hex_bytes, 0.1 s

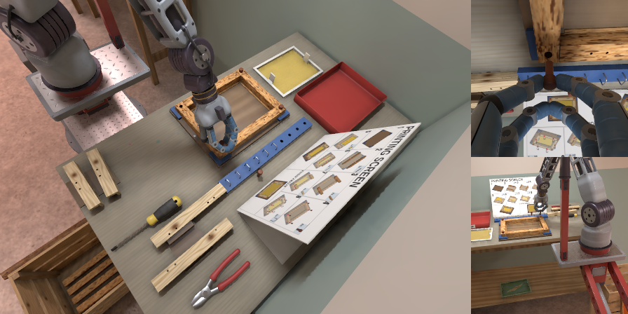R 27 584 316, 35 85 -39, 76 -1 65, 9, tips 18 -12 146, 18 13 146, -18 4 145, -18 -5 145. Base. Camera 1505, 9 90 43, 100 -10 0

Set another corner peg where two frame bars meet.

80980280F800800800FFF800800800800800800800800800800800800800800800
